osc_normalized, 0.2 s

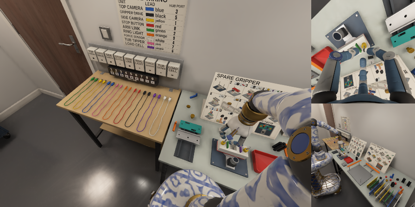R 384 -56 932, -1 0 -100, 88 48 0, 23, tips 0 -19 147, 17 9 147, -17 10 146. Base. Camera 14 177 1478, 63 22 -74, 33 -94 0

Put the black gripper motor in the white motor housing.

[-0.002, -0.001, 0.012, 0.000, 0.000, 0.000, 0.69, 0.000, 0.000, 0.000, 0.000, 0.000, 0.000, 0.000, 0.000, 0.000, 0.000, 0.000, 0.000]
